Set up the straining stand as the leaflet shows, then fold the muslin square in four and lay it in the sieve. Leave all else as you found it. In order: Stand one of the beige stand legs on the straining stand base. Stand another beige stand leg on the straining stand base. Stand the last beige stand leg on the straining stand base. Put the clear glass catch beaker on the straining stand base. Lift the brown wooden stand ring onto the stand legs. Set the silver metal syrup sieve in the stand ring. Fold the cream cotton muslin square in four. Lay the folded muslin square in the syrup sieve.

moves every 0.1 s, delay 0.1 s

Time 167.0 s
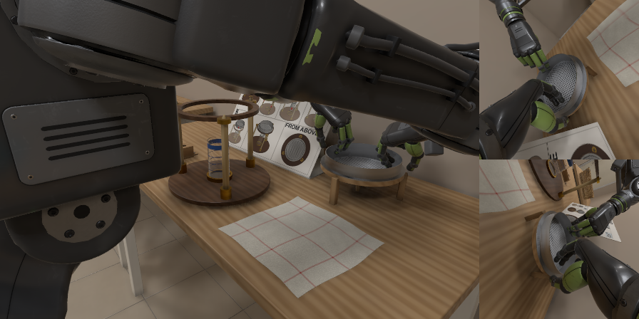C522 R593573418534586537426500568029t515525624i524569625m506569626r490540566l479540559e555517325 L561573449510597520427493568029t515475625i524431626m506431626r490460566l479461559e466515449

R498502499 L499502499
hold
hold
hold
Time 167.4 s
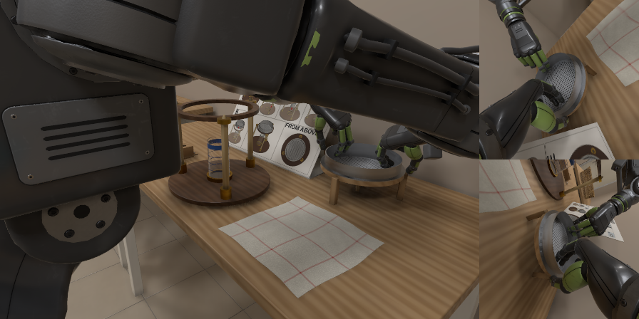C522 R593575418534587537427500568029t515525624i524569625m506569626r490540566l479540559e555518326 L561574449510597520427493568029t515475625i524431626m506431626r490460566l479461559e467516449

Rt500505500i500495500m500494500 L499501499t500494500i500506500m500506500
R499499500 L498502499
Rt500505500i500495500m500494500 L498501498t500494500i500507500m500506500
Rt500504500i500495500m500494500 Lt500495500i500507500m500506500
Rt500504500i500495500m500494500 L499499499t500495500i500507500m500506500
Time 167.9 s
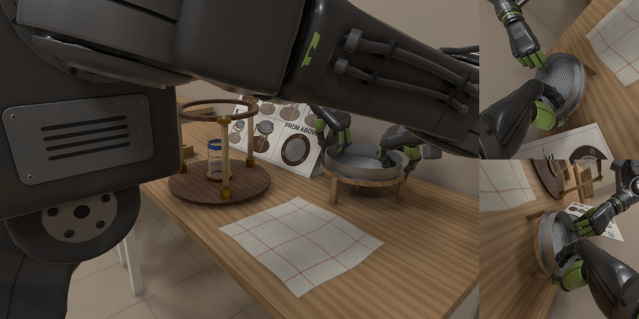C522 R593575419534587537427500568018t515530624i524564625m506563626r490540566l479540559e554518326 L561575449510597520427493568017t515469625i524438626m506437626r490460566l479461559e467517449

Rt500504500i500495500m500494499 Lt500495500i500507500m500506500
Rt500504500i500495500m500494499 Lt500495499i500507499m500506499
Rt500504500i500495500m500494500 Lt500495499m500506499
Rt500504500i500494500m500495500 Lt500495500i500502500m500505500
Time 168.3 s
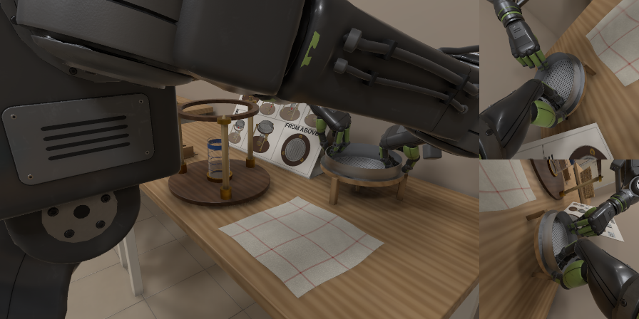C522 R593575419534587537427500568007t515535624i524558626m506555625r490540566l479540559e554518326 L561575449510597520427493568003t515463625i524446626m506445626r490460566l479461559e467517449

Rt500505500i500494500m500500499 Lt499500500i499502499m501500500
Rt500505500m500501499 Lt500494498i498505498m500502498r500500499
Rt500501499m500498499 Lt501488495i498508497m500505496r500500497l501500497
Rt500507497i498494497m499494498r500500499l500500499 Lt502485494i498510497m499507496
